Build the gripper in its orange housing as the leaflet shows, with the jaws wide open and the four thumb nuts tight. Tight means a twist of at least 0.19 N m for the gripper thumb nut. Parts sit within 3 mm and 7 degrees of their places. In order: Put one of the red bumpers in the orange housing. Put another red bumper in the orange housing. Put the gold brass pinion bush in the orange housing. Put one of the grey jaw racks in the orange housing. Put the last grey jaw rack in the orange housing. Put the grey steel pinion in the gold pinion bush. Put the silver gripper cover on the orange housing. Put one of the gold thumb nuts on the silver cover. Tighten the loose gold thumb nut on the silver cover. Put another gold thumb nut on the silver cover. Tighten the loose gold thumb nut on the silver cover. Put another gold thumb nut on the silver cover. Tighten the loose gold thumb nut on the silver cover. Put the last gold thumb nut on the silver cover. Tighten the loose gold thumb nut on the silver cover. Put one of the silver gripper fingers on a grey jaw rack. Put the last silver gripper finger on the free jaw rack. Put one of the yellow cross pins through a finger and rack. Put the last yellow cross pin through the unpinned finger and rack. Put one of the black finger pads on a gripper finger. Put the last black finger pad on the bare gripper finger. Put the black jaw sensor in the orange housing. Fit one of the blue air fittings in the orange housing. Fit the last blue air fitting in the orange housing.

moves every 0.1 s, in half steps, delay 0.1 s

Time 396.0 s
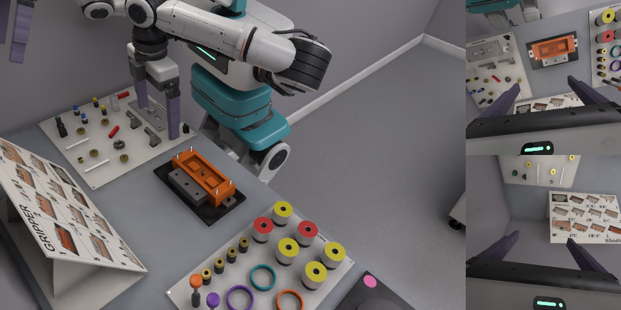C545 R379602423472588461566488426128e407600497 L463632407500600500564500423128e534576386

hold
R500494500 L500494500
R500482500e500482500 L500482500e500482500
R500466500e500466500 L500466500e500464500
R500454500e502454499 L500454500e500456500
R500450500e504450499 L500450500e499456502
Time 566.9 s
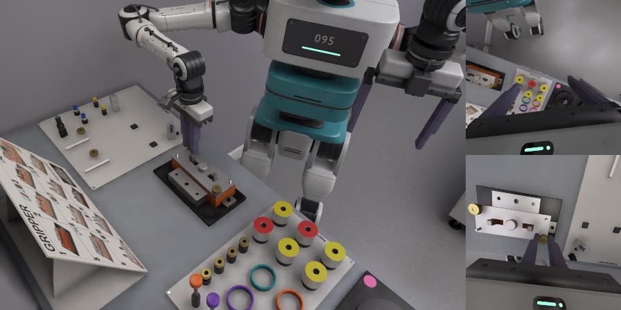C545 R479674429500600500437500578024e435611490 L584612382500600500596500471128e655556405

R500500500500610500500
R500500500500610500500
R500500500500608500500
R500500500500608500500
R500500500500610500500e499494498
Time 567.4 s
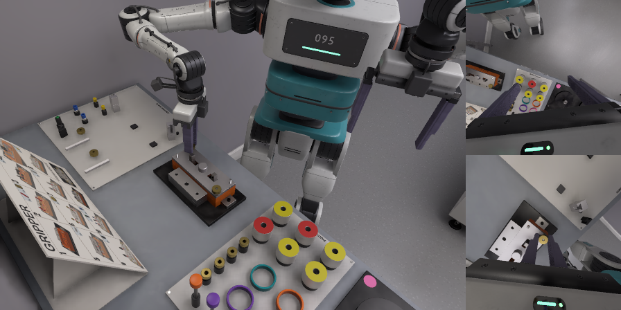C545 R479674429500600500534500594024e435612490 L584612382500600500596500471128e655556405

R500500500500610500500
R500500500500610500500
R499498498500610500500
R499498498500608500500
R499498498500608500500
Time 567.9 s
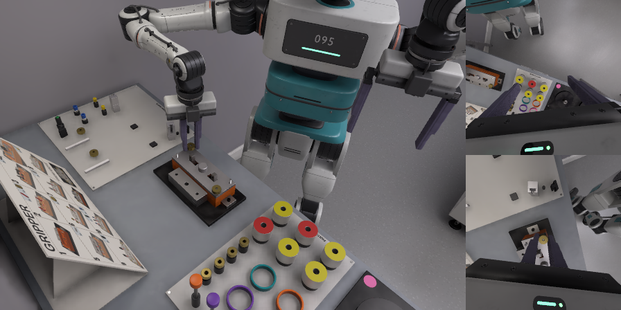C545 R480674430500600500598500519024e435611490 L584612382500600500596500471128e655556405

R499498498500610500500
R499498498500610500500
R499498498500610500500
R499498498500610500500
R499498498500610500500e500496500
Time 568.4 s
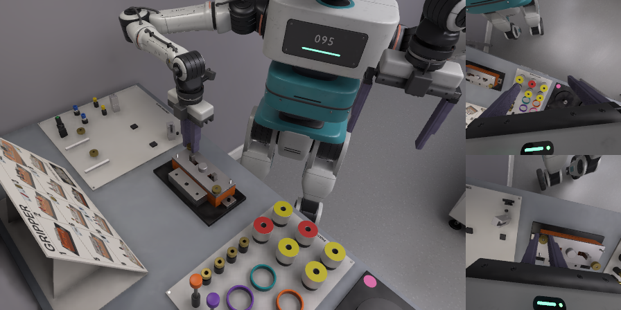C545 R480674429500600500567500426024e436613490 L584612382500600500596500471128e655556405

R500498500500610500500
R502500499500610500500
R502500499500604500500
R499500498498574501500
R499500498498540501500
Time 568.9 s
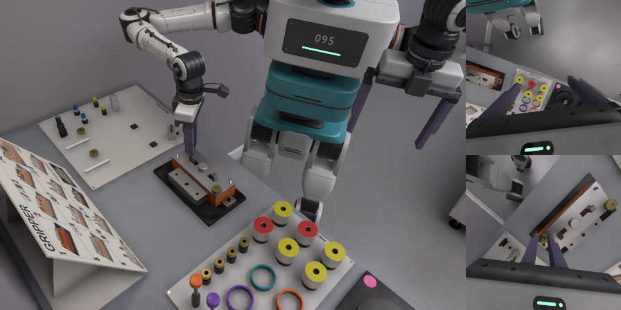C545 R480674429500600500476500403024e436613490 L584612382500600500596500471128e655556405

R500500500500520500500
R500500500500512500500
R500500500500508500500
hold
hold
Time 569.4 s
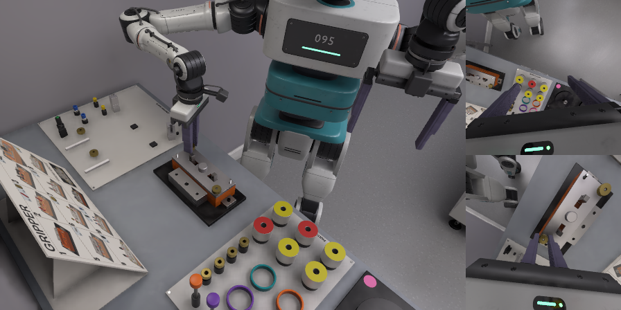C545 R480674429500600500462500407024e436613490 L584612382500600500596500471128e655556405

R499500498500502500510
R500500500500502500508
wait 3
R500500500500500500500
hold
hold
R500478500
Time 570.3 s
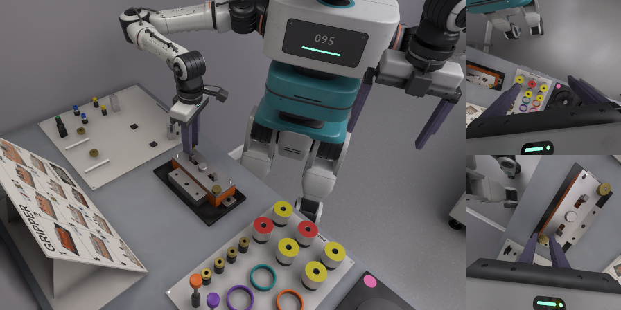C545 R480674429500600500462500408032e436613490 L584612382500600500596500471128e655556405

R492458502500496500500
R461470510500480500500
R426494519500460500500
R408506526500450500500
R402510528500448500500
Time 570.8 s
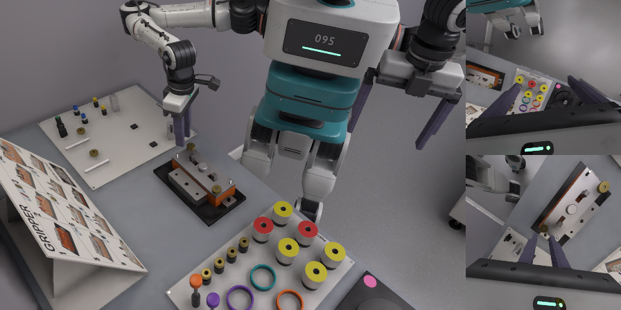C545 R471668431500600500476500403032e435609497 L584612382500600500596500471128e655556405

R402512528500446500500
R401514526501446502500
R401514526501446502500
R402512528501446502500
R402512528501446502500
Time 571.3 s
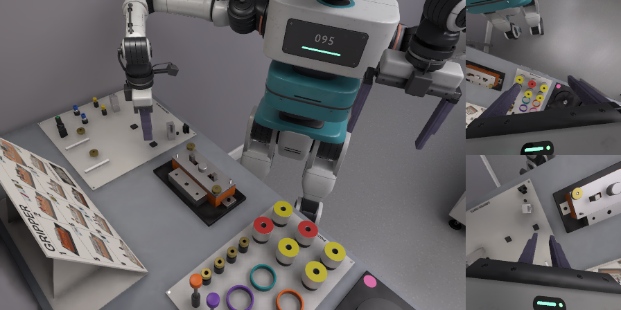C545 R445672439501600500526500403032e436601514 L584612382500600500596500471128e655556405

R401512526501446502500
R403514525500446500500
R401512526501446502500
R401512526501446502500
R403514525501446502500
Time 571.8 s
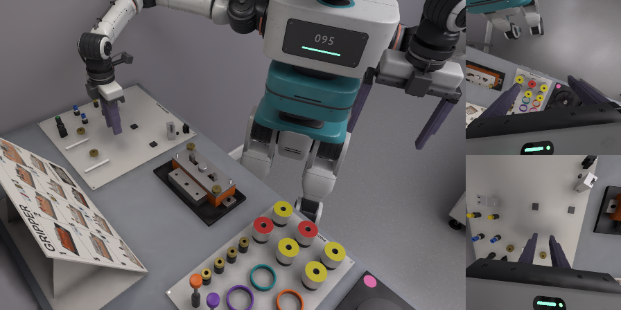C545 R418675446501600500569500428032e437598518 L584612382500600500596500471128e655556405

R403514525499446502500
R407512524499448502500
R432516518501462502500
R459522511501478502500
R478518504501488502500
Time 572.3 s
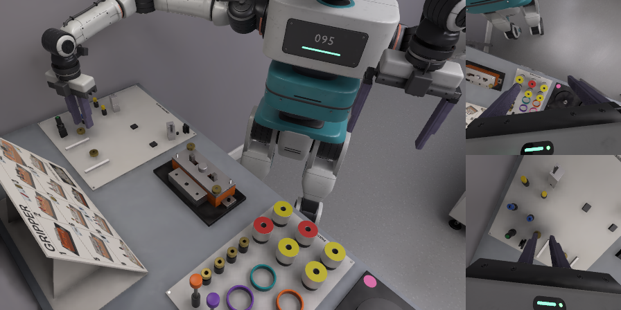C545 R394679453501600500594499466032e436601514 L584612382500600500596500471128e655556405

R488510503501492502500
R494504500
R498502501
hold
R500500500
